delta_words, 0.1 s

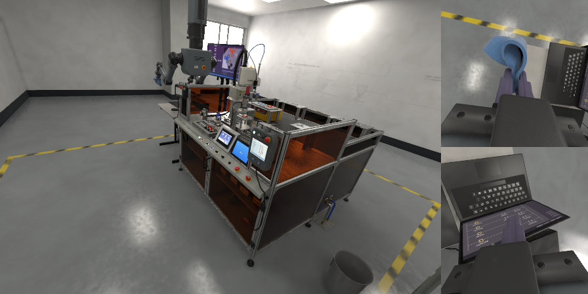R -466 463 2979, -47 86 18, -47 -42 78, 0. L -845 385 2760, -25 90 36, 82 0 57, 11. Base. Camera 777, 4 44 89, 99 -10 0

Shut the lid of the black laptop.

R down 20 L right 1 down 20 away 1 tipaway 0 close 5 B500500500
